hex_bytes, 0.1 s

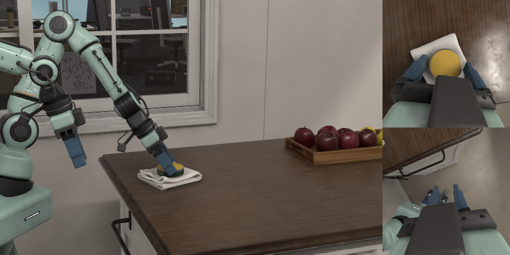R -262 435 1389, 31 95 5, 15 0 -99, 35. L -60 570 1763, 56 83 4, 8 0 -100, 94. Camera 617, 0 25 97, 100 -1 0

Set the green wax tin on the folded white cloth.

800800800800800800A028307F777D7FE7E37FF000
